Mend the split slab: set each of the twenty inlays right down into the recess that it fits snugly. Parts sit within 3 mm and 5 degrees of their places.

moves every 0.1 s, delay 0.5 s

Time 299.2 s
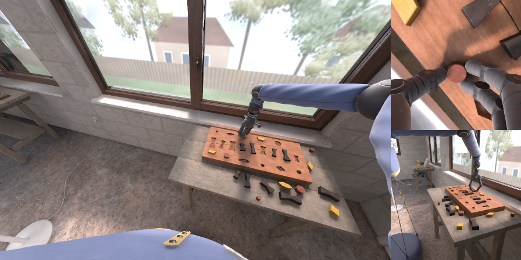C544 R594679420499600499421499439024t500475676i515524678m485518677e638549331

R547493486m500501500
R558497486e526497478
R563498487e523496479
R562498488
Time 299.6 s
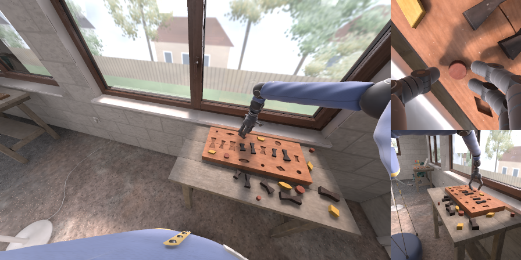C544 R595676419499600500421499439046t500464676i515533678m485531678e640547330

R562499486
R562498484
R561498483
R560498482e516500481
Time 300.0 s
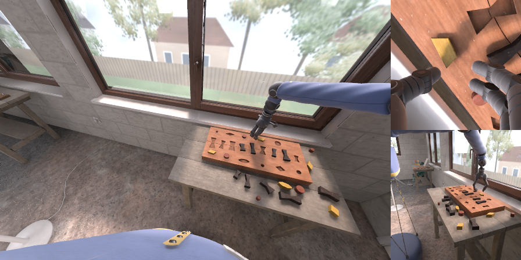C544 R618674414499600499421499439045t500465676i515534678m485533678e650545321

R560498482e513499484
R562498483501500499500
R561498484
R559498483
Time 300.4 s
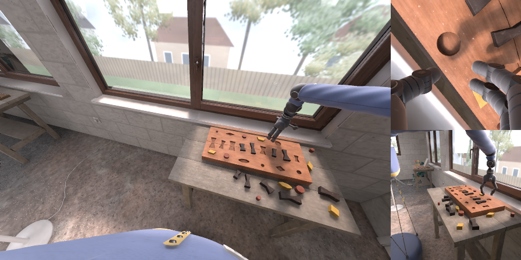C544 R649674407499600499421499439045t500465676i515534678m485533678e663544307

R560499485
R560504486
R553512489500500498500e497523505
R542517490e496527507
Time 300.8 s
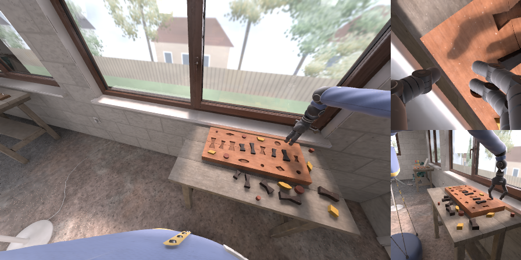C544 R673674400499600500421499439045t500465676i515534678m485533678e668543301

R526513493
R512505496
R502499498
hold
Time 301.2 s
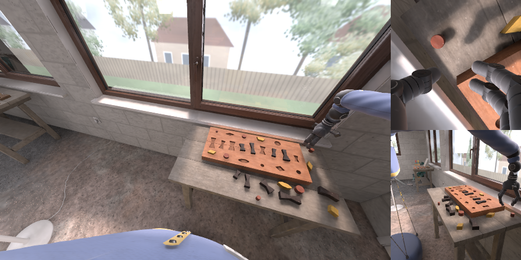C544 R700676394499600500421499439045t500465676i515534678m485533678e672546296

hold
hold
hold
hold
